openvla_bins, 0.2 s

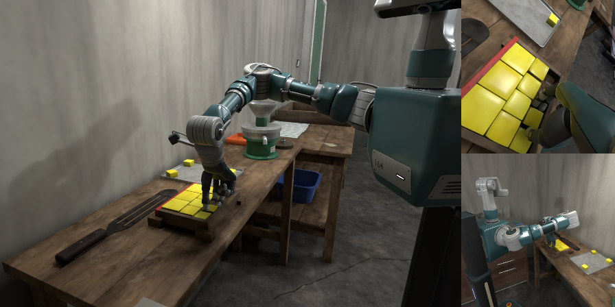R -53 141 766, -12 99 1, 42 4 91, 39, tips 15 20 125, 24 74 126, 7 73 125, -10 40 66, -21 39 59. Base. Camera 418, 0 -95 -30

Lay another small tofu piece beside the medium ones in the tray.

127 129 124 128 124 126 102 128 128 128 128 128 128 128 128 128 128 128 128 128 128 128 128 128 128
